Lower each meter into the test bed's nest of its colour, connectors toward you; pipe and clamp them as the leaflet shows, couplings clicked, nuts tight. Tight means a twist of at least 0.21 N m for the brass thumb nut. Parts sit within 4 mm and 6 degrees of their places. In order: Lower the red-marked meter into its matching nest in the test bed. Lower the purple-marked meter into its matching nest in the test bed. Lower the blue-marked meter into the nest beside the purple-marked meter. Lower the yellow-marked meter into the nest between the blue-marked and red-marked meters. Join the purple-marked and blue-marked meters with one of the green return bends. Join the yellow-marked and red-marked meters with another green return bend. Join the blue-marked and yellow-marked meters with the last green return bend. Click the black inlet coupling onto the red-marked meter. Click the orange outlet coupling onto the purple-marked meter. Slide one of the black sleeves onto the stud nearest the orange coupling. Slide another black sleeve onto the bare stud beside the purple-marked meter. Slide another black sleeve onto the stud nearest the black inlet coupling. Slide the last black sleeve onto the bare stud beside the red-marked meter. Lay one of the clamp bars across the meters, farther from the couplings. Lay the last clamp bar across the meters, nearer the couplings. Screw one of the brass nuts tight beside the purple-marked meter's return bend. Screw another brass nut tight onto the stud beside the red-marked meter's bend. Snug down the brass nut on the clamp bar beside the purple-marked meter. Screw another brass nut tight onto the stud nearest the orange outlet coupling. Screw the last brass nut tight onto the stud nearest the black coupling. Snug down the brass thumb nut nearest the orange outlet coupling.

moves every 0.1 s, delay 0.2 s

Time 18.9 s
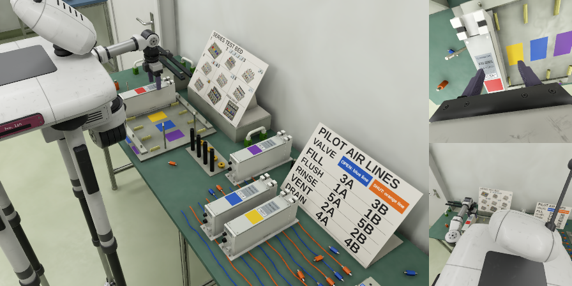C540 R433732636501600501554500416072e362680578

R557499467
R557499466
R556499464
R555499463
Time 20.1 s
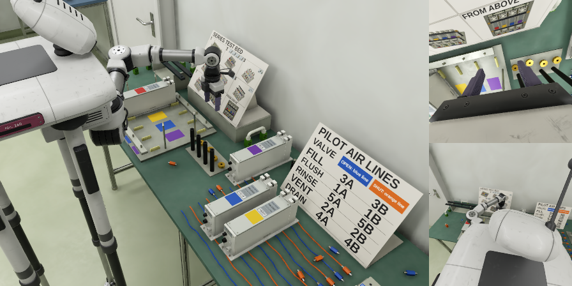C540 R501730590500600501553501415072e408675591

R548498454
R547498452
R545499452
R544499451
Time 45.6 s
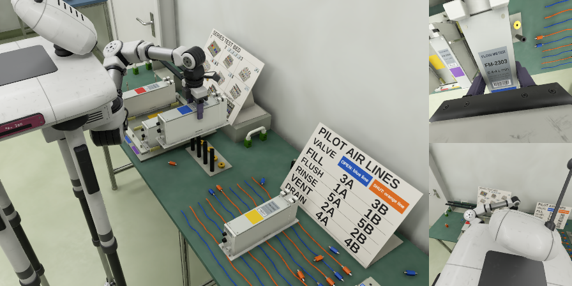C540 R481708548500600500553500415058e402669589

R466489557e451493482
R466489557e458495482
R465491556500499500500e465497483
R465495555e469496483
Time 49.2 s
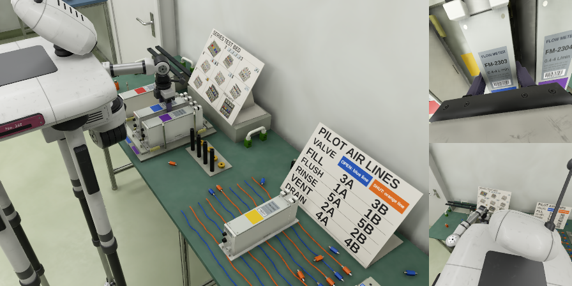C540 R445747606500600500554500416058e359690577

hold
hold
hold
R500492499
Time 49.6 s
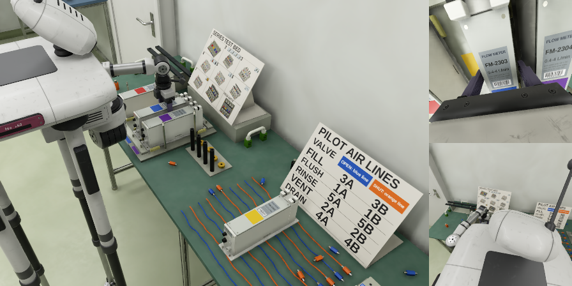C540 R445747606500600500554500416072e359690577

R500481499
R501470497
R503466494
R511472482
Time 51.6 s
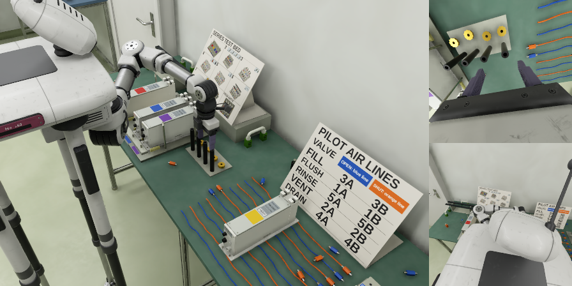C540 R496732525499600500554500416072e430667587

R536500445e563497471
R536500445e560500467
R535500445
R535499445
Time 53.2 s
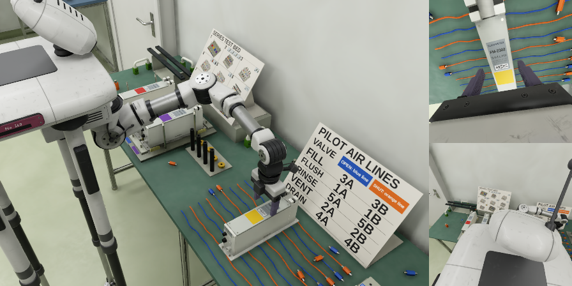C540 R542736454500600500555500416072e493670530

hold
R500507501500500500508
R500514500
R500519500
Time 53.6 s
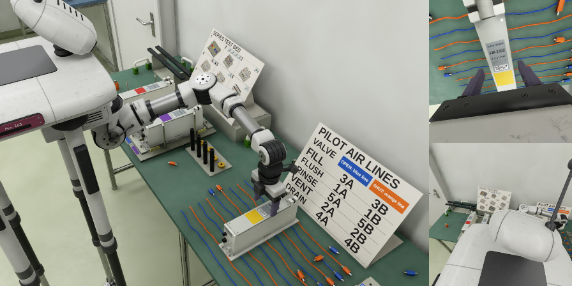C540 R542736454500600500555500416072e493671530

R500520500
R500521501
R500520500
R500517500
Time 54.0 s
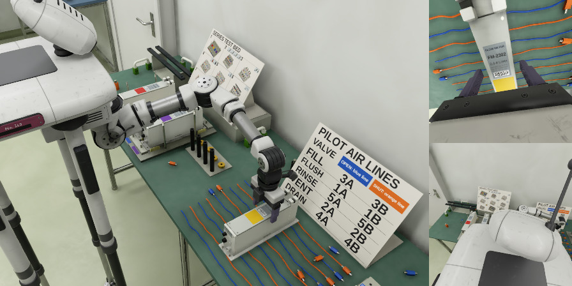C540 R542744454500600500555500416080e494674530

R500511500
R500505500
hold
hold
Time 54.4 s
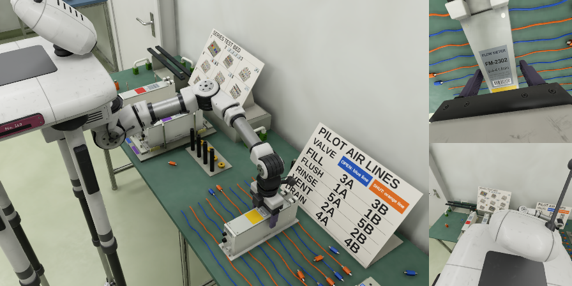C540 R542750454500600500555500416080e494677530

R500500500500500500460
R500500500500500500460
R500500500500500500460
hold
R500500500500500500460
R500500500500500500460
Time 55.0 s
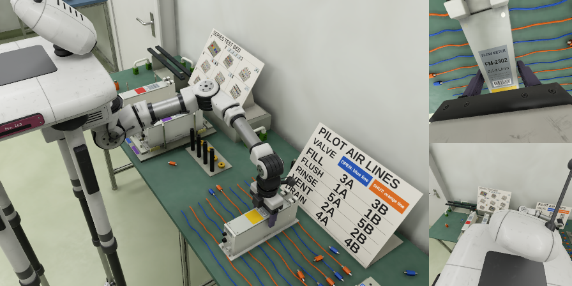C540 R542750454500600500555500416063e494677530

R500498500500500500490
R500488501500500500490
R499474502500500500490
R497455505499500500500
R493440509e490477511
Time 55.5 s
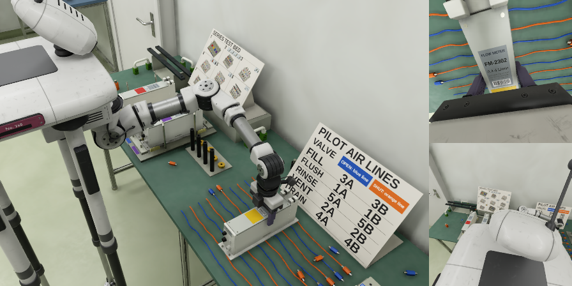C540 R542749454500600501555501416058e494677530

R489439517e486474517
R485446523e483476522
R480455531e482488530
R475461537e478493537
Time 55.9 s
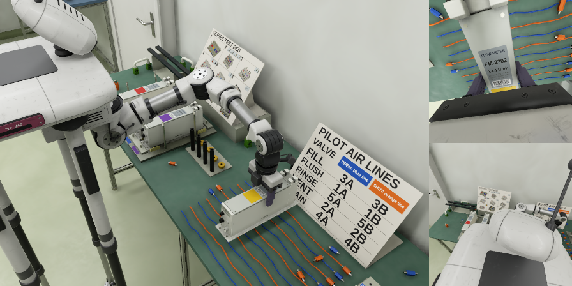C540 R538728459500600500555500416058e490668535

R471467545
R468473550
R465480554
R464485556
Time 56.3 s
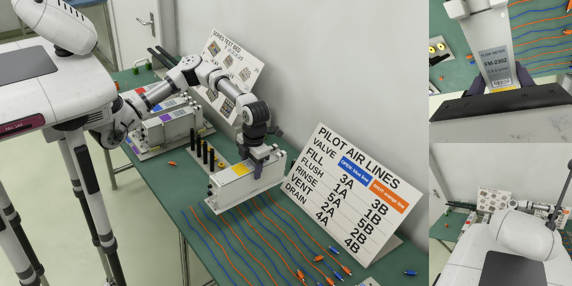C540 R528714475500600500555500416058e481664549

R463490557
R463492557e449507543
R463493557
R463493557e440506535
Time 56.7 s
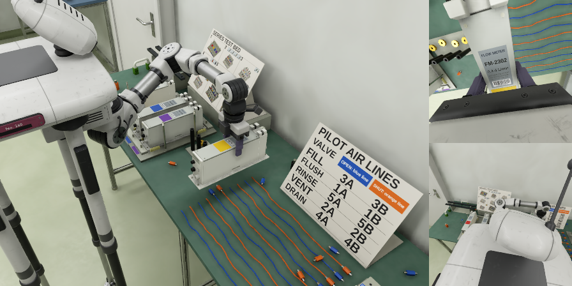C540 R514710498500600500554500416058e463662568

R463494557e436504529
R463494557e435508525
R463493557
R463493557e432510515
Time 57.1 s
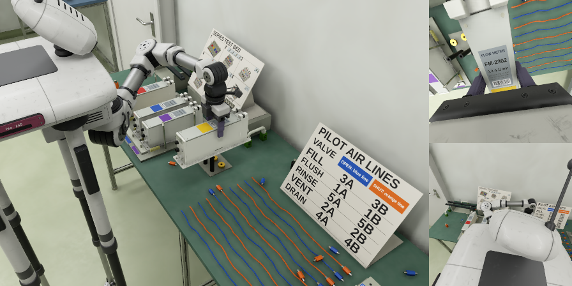C540 R499708522500600500554500416058e439665583

R463494557500500501500e429504508
R463493557e430496499
R463493557e432495493
R463493558e435494488
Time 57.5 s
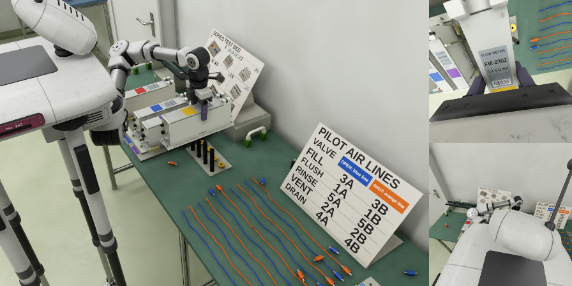C540 R484707545500600500554500416058e412669589

R463494558e441496485
R463493558e447494482
R463493557e455499483
R463493557e461497482
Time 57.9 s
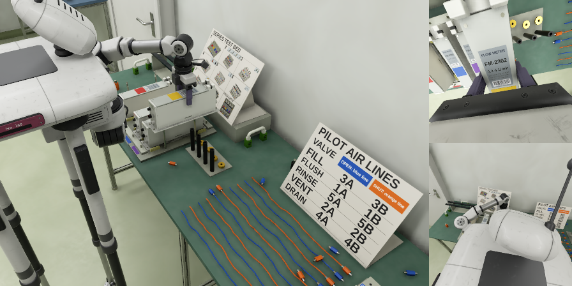C540 R469706568500600500554500416058e385668585

R463494557e467495482
R463494558e473498485
R463495558e480504490
R464499556e484497489
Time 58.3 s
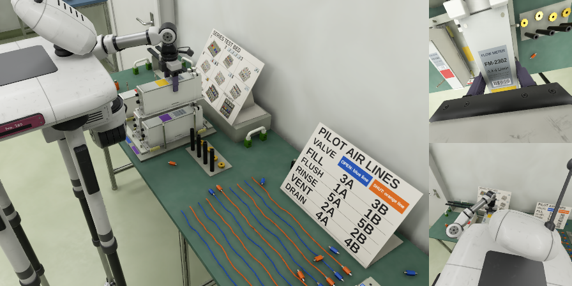C540 R454705591499600500554500416058e369667578

R466507552e487497490
R469515547e490505495
R476527537e492516500
R482536528500500500500e493520502
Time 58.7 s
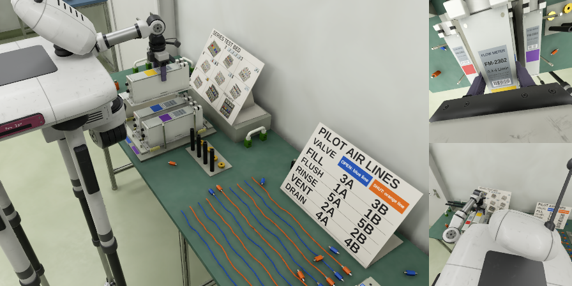C540 R440707613499600500554500416058e362667574

R489546516e494524503
R494550507e494527503
R499545501e495524502
R500534500e498517502
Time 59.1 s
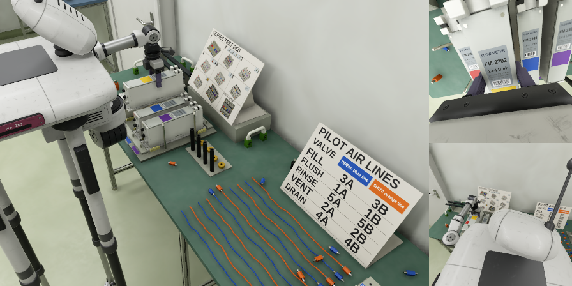C540 R434725624500600500554500416058e359676575

R500520499e499509501
R500511499e499505500
R500503499e500501500
hold
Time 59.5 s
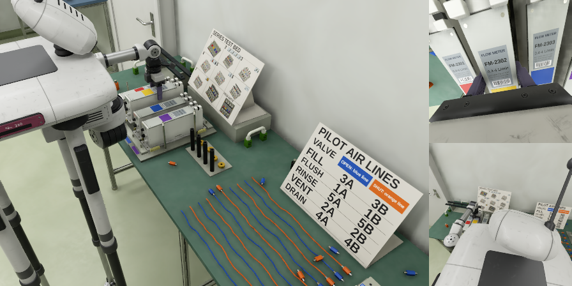C540 R434739624499600500554500416058e357684576

hold
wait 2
R500496500
R500499500
R499506499501500499500
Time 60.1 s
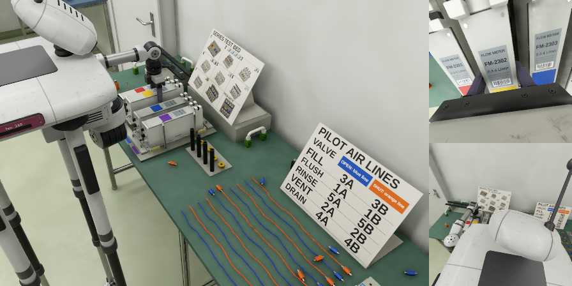C540 R434740624499600500554500416058e357684576

R499510498
R499510499
R500508500
R500506500
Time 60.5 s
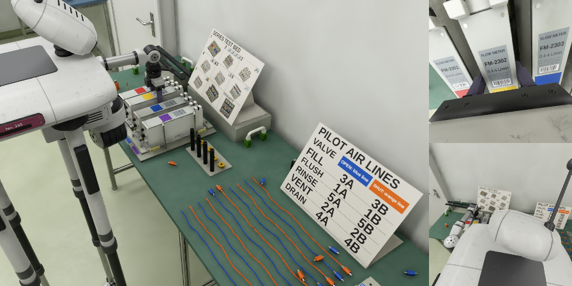C540 R434744624500600500554500416058e356686575

R500503499
hold
hold
R500496500
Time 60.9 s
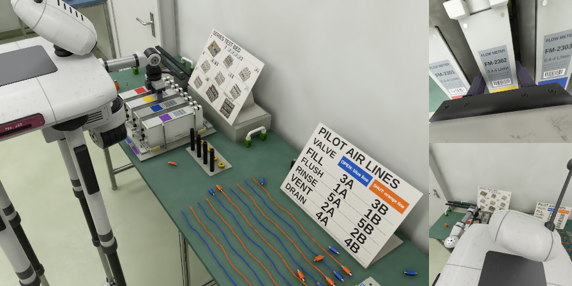C540 R434747624501600500554500416058e356688575

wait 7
R500499499500500500514
hold
hold
R499500500
R499499500
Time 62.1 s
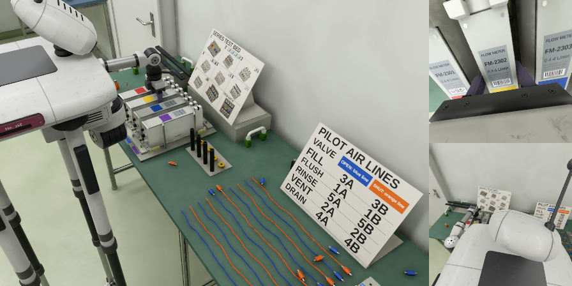C540 R434747624501600500554500416066e357688575

R499489500
R501476499
R504466496
R511463490
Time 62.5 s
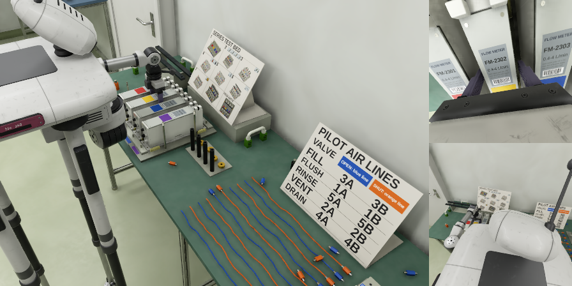C540 R434745624501600500554500416072e356687575

R524467480
R537474470
R547480464
R551482462
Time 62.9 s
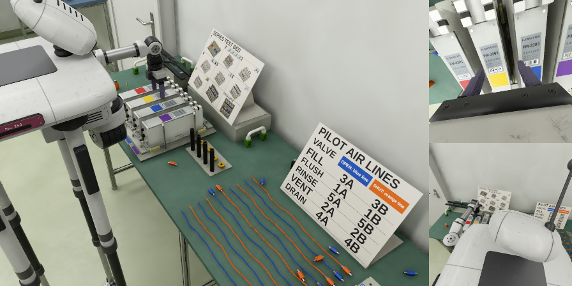C540 R438731620501600501554500416072e359680576

R554482463
R555482464499499500500
R557481467
R558482470
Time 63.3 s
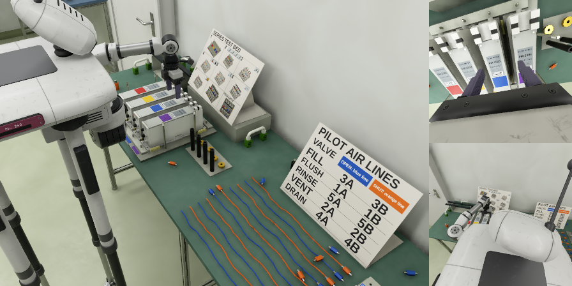C540 R461722603500600501554500416072e376671583

R559482472
R560482473500500500500
R561481476
R562482478
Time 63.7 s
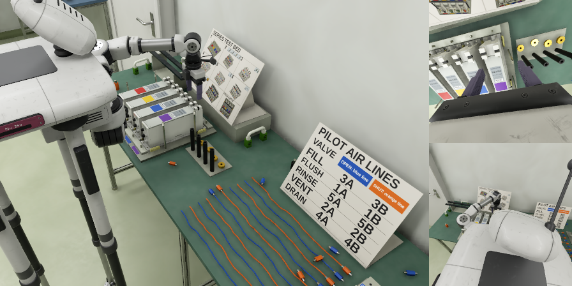C540 R485715590500600500555500416072e399665587

R562482481
R563482483
R564485485500499499500
R563490488
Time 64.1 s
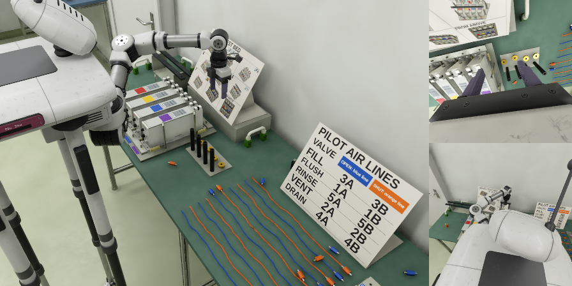C540 R508708582499600500555500416072e418661586

R557500491
R549512494501500500500
R537528497
R525540499
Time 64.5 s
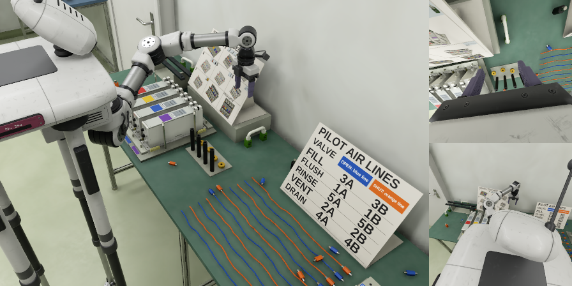C540 R533704576500600499555499417072e444661579

R513548501
R505551502
R500551501
R499548501
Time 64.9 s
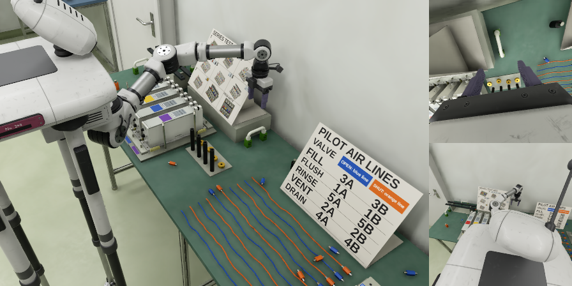C540 R545721575499600500555500417072e455671577

R499542500
R500534500
R500524500
R500515501
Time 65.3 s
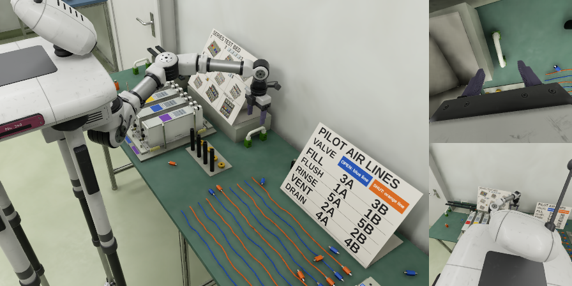C540 R545738576499600500555500417072e455677580

R499507500
hold
R500500500
hold
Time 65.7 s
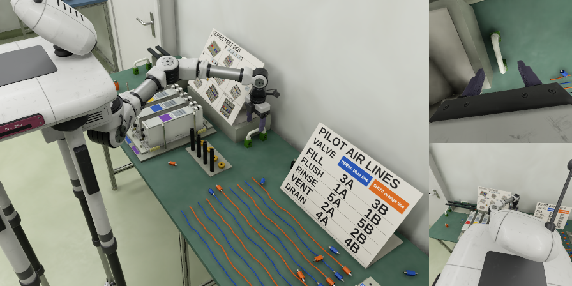C540 R545745576500600500555500417072e455681580

R500500500500500500462
hold
hold
hold
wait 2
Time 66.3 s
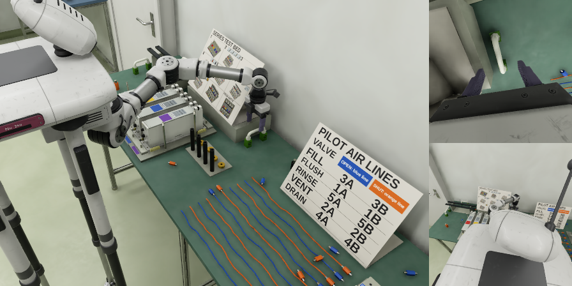C540 R545745575500600500555500417068e454681580

hold
hold
R501502500
R501508500
R501515501
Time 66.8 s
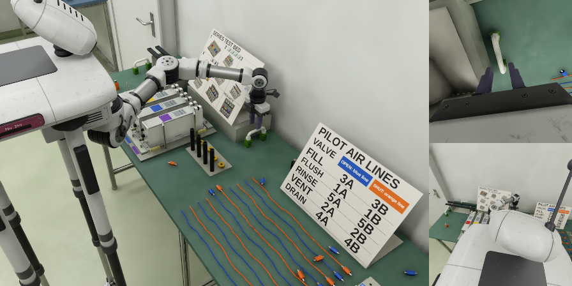C540 R545745575500600500555500417034e454681580

R500519501
R500519500
R500516500
R500511500
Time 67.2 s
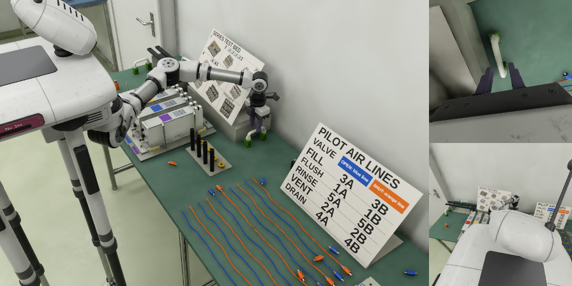C540 R545750576500600500555500417034e455683580

R500506500
hold
hold
R500500500500500500466
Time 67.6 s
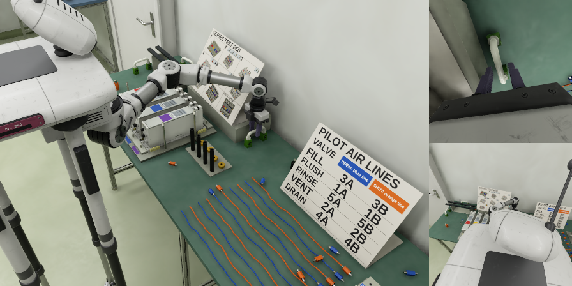C540 R545755576500600500555500417034e455686581

hold
hold
hold
hold
hold
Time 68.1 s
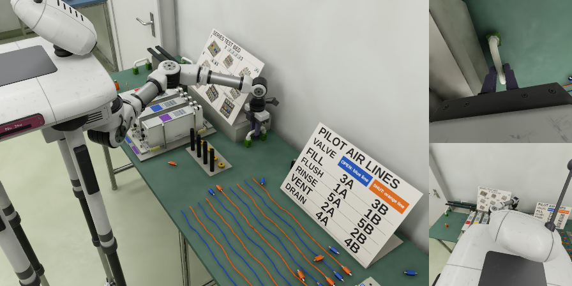C540 R545755576500600500555500417013e455686581

hold
R500492500
R500479500
R500461500
R500446500
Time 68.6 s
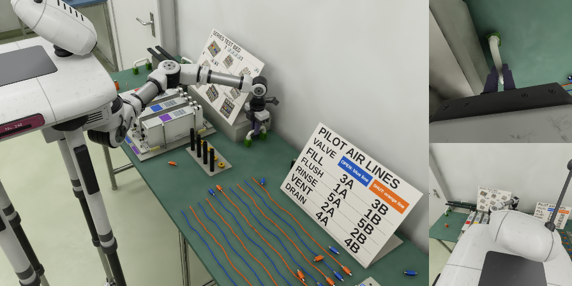C540 R545752576500600500555500417012e455684580

R500436500
R500433500
R498436498500498500500
R494440497500496500500
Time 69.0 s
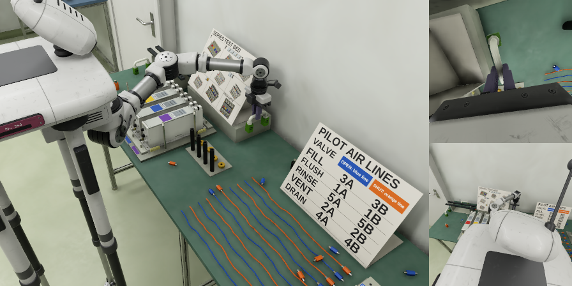C540 R545731576500600500555500417012e454676579

R482452491500491500500
R468466483500484500500e471479507
R453482478500478500500e457483513
R443493476499473500500e449494518
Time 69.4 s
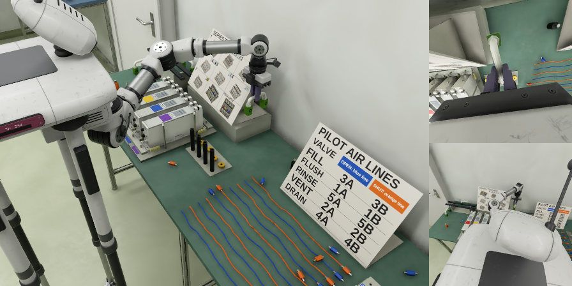C540 R540708573500600500563500422012e452664577

R436499479499470501500e444498518
R433501485499469501500e440497514
R434501498499470501500e439506513
R437502514499470501500e438510510
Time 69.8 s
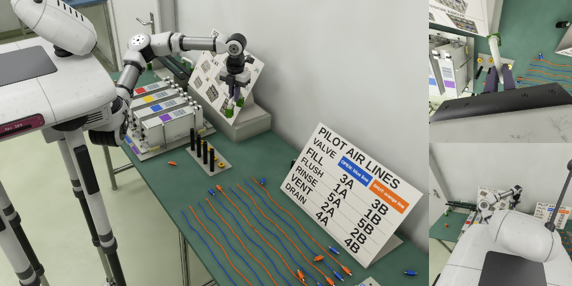C540 R517705564500600501587500451012e432659583

R446502533499470501500
R458502548500470500500
R471503558500470500500
R483505564500470500500
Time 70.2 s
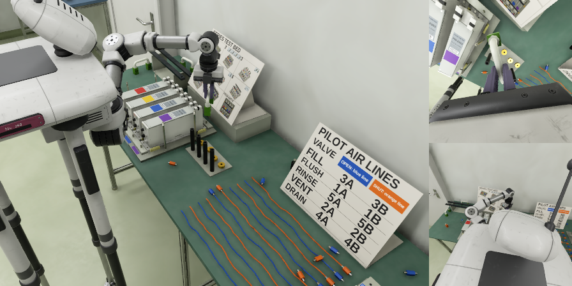C540 R493705572500600500600500492012e407661586

R491511564500471501500
R497518560501474500500
R500528550501478500500
R502537539501483500500
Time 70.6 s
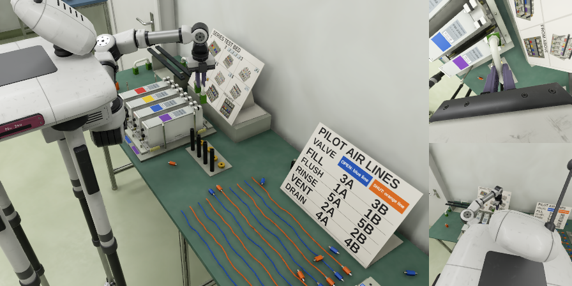C540 R486709598499600499594501533012e397661586

R502547526501489500500e504525509
R502555514501494500500
R501554505
R501544501
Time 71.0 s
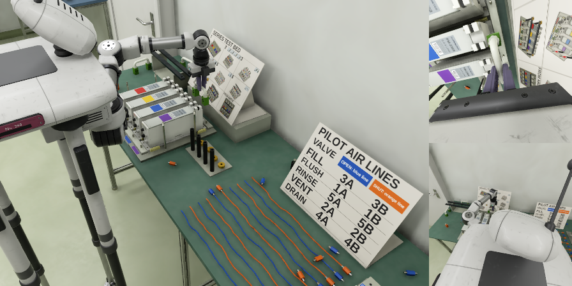C540 R487725612500600500585500553012e399668588

R500531500
R500520500
R500510500
hold
